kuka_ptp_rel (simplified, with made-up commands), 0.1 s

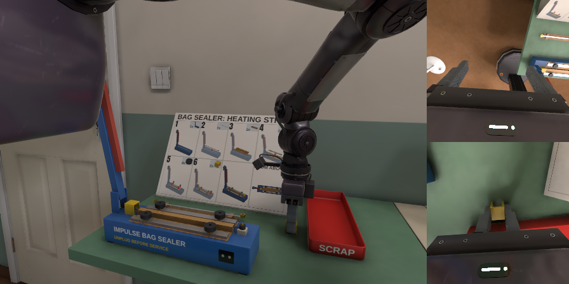R joints 91 47 -125 82 -55 5 38, 504 -321 24, 0 0 -100, 100 -1 0, 23. L joints 138 44 -130 97 -84 32 132, 494 288 347, 0 0 -100, 0 -100 0, 110. Torso joints 776. Base. Camera -130 -349 341, 92 33 -18, 34 -94 0

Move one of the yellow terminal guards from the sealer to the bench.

R: PTP_REL {A1 -0.12, A2 -0.13, A3 0.01, A4 -0.16, A5 0.08, A6 0.01, A7 0.01}
R: GRIP(18.4)
